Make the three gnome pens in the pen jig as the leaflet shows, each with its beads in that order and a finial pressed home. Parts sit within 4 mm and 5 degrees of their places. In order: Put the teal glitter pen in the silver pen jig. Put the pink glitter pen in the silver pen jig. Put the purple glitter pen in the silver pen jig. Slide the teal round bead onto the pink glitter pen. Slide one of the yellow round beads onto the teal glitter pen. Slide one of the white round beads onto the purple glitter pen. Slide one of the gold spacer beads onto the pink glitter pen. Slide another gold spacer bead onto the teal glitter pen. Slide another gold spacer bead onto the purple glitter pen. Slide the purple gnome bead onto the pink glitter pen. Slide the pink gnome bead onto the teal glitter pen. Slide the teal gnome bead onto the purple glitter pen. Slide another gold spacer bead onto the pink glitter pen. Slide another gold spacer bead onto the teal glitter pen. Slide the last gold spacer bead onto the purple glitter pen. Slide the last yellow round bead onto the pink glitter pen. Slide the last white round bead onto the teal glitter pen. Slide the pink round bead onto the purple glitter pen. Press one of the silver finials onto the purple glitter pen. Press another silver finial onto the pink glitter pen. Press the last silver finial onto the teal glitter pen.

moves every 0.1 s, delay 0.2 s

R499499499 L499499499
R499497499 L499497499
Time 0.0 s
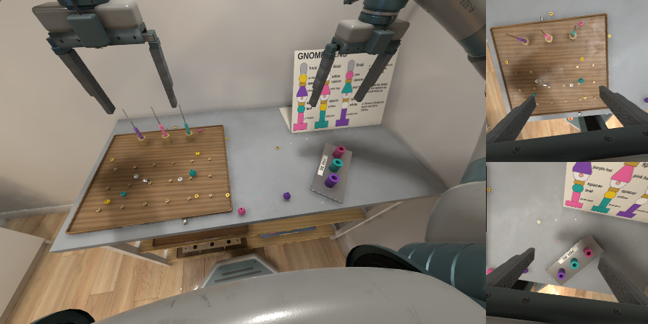C551 R563564353500600500598500518128e631534319 L440554332500600500598500518128e370525303

R500492499e499494501 L499493499e500495501
R500485499e499487501 L500486498e500488501
R500478498e499479501 L500479498e500480501
R499473498e498475501 L500473498e501476501
R499469498e497473502 L499469499e502474501
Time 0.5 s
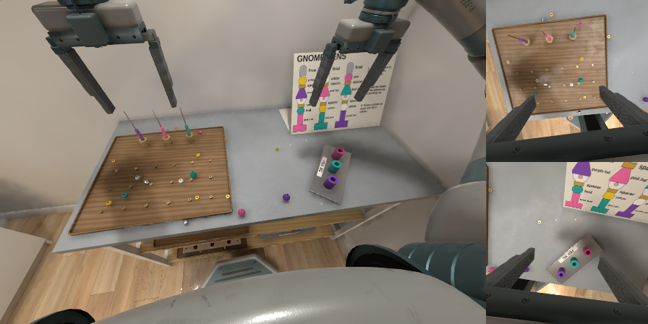C551 R563563353500600500598500518128e631534319 L440554332500600500598500518128e370525303

R499470499e497475502 L499470499e502475501
R499474499e498478502 L499474499e501477501
R499476499e499478502 L500476499e500478501
R499476499e499476501 L500476498e500477501
R500474498e499476501 L500475498e500477501
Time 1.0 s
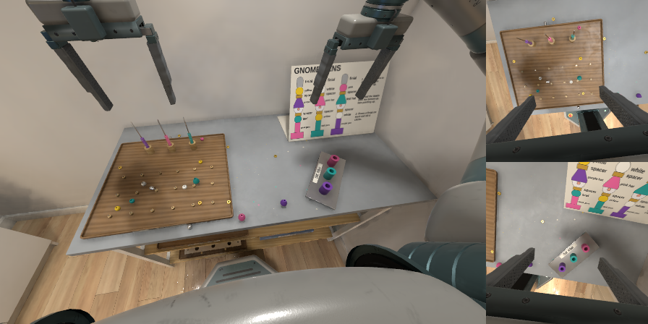C551 R563562353500600500598500518128e630533319 L439552332500600500598500518128e370524303

R500474498e499476501 L499475498e500477501
R500473498e499475502 L499473499e500476501
R499473499e499474502 L499473499e500475501
R499472499e498473502 L500473499e500474501
R499472499e498473502 L500473498e500474501
